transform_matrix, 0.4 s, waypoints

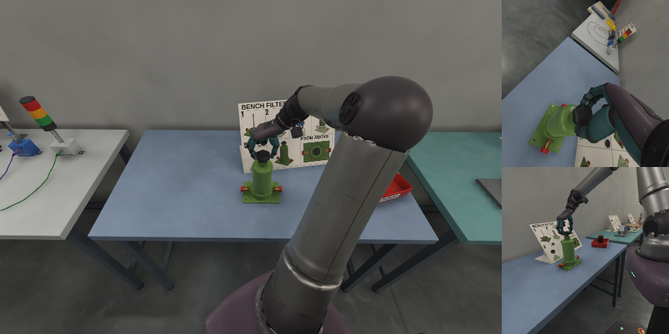R 475 -177 219, 0 0 -100, 55 83 0, 41, tips 15 18 124, 25 74 125, 5 74 125, -10 40 61, -21 40 56. Base. Camera 12 115 742, 60 -32 -73, -47 -88 0
matrix: -0.835 0.551 -0.002 0.475 0.551 0.835 -0.001 -0.177 0.001 -0.002 -1.000 0.219; gripper: 0.041; thumb: 0.015 0.018 0.124; index: 0.025 0.074 0.125; middle: 0.005 0.074 0.125; ring: -0.010 0.040 0.061; little: -0.021 0.040 0.056
base: 0.000 0.000 0.000

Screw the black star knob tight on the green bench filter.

matrix: -0.065 0.998 0.000 0.476 0.998 0.065 0.001 -0.177 0.001 0.000 -1.000 0.219; gripper: 0.027; thumb: 0.019 0.056 0.112; index: 0.022 0.053 0.120; middle: 0.005 0.056 0.119; ring: -0.010 0.041 0.057; little: -0.021 0.040 0.053
